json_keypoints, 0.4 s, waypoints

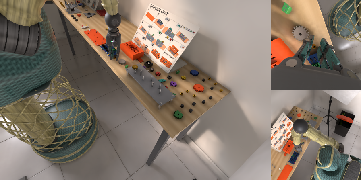R 483 -119 34, -1 0 -100, -75 67 1, 23. Base. Camera 128 -789 568, 42 50 -75, 81 -58 7
{"arm": {"points": [484.1, -119.3, 154.4, 499.3, -133.2, 34.3, 467.4, -104.6, 34.6]}, "base": [0.0, 0.0, 0.000]}

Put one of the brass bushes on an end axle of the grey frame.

{"arm": {"points": [484.2, -119.1, 141.4, 499.4, -133.0, 21.3, 467.7, -104.2, 21.6]}, "base": [-0.1, 0.0, 0.000]}
